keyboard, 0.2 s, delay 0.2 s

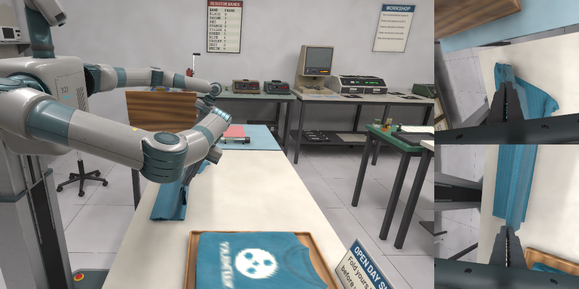R -99 487 906, -44 90 -1, 90 44 1, 4. L -115 487 1545, -44 90 0, 90 44 1, 3. Base. Camera 651, 1 35 94, 100 -3 0

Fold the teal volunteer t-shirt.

R> d20 f25 x3 L> d20 f24 x2
